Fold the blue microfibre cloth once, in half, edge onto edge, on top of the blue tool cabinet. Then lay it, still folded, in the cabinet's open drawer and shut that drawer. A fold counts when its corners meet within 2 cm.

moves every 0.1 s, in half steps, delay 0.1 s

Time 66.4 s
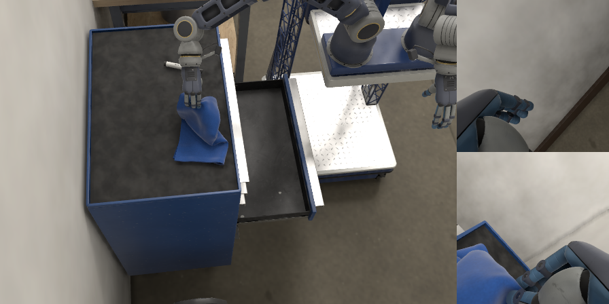C562 R485808456502597476507476403003t518526605i519542605m504541605r489539602e549735513 L644771430500600500488500599081t513510603i518411604m503411605r489410602e677704527

R496560562516498502500
R496554562519498502500
R497548558519498502500
R496546552519498502500
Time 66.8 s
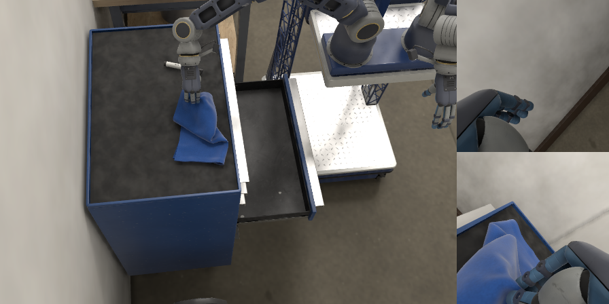C562 R484819467501599487508487401003t518526605i519542605m504540604r489539602e547737514 L644771430500600500488500599081t513510603i518411604m503411605r489410602e677704528

R496540549514498501500
R497532545510498500500
R498526543507500500500
R498522536507500500500
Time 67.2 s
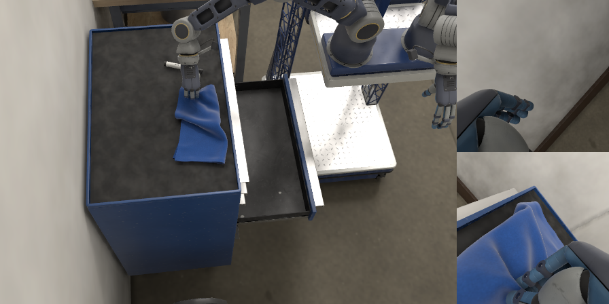C562 R482829478501600497510497400003t518525605i519541605m504540604r489539602e545740515 L644771430500600500488500599081t513510603i518411604m503411605r489410602e677704527

R499512522
hold
hold
hold
